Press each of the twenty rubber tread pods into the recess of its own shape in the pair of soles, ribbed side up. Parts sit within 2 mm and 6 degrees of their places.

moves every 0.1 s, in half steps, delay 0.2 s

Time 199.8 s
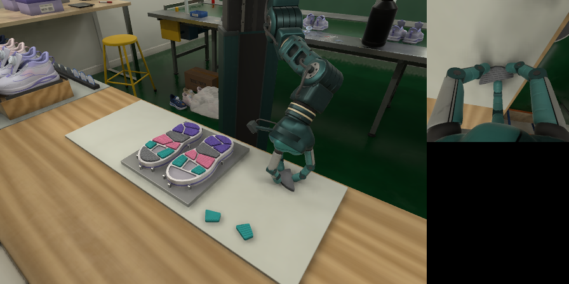C536 R544615371501600500579500562035t500475653i522513652m477513653e549544446

hold
R500474500
R496446501498504501500
R485430500482534499500t500505498i495497498m507496497
R472434504468568496500i494497498
R459450504463590491500t500506498m508495497
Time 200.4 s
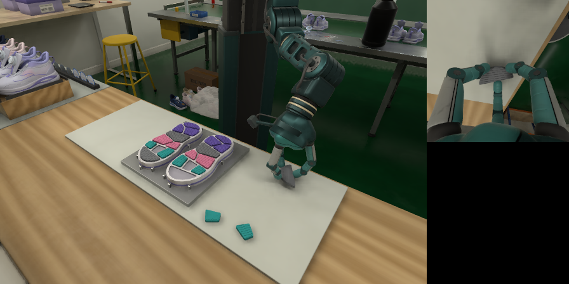C536 R543610371500600499579501561035t500475653i522513652m477513653e549545447

R454468500467602486500i493496497
R451482497471606479500
R451488495474606475500
R451490495473604471500
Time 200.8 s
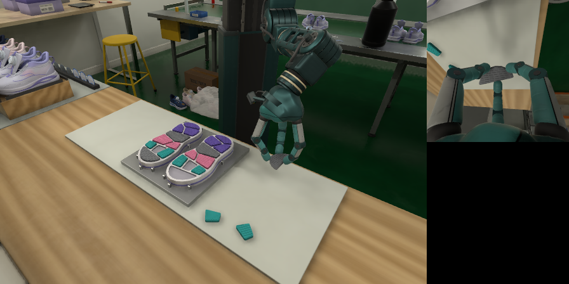C536 R536599371499597475600503506035t500475652i522513652m477513653e548546452

R453490498472602468500
R452490500471600464500
R450490499472600462500
R450490499471598458500
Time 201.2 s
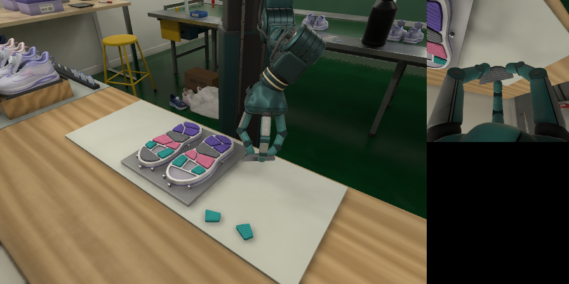C536 R526596370493591459575478438035t500475652i522513652m477513653e544545449

R451494497470596455500
R451498497475596453500
R449498497482596449500
R449500497489596446500
